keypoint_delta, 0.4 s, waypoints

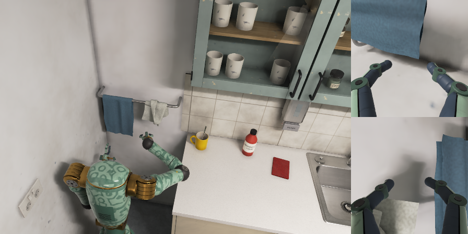R -122 1210 1281, -16 44 88, -98 1 -18, 35, tips 0 -23 96, 0 23 97. L -366 1332 1293, 12 -45 89, 8 89 44, 40, tips 0 26 96, 0 -25 97. Camera 1307, 3 64 77, 100 -5 0

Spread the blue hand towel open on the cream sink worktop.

R496541536396509477423507436t500499500i500500500 L493500545495504502495496498i500500500
